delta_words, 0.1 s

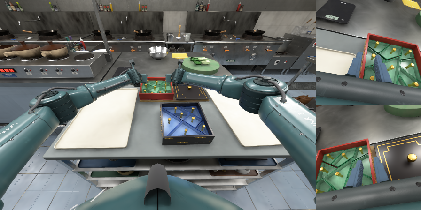R 99 360 652, -1 53 85, 100 0 2, 25. L -116 362 650, 0 53 85, 100 0 0, 28. Base. Head 0 42. Camera 1309, 0 67 74, 100 0 0

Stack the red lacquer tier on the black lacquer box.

R down 5 away 4 tipaway 0 L left 1 down 5 away 4 B500500500
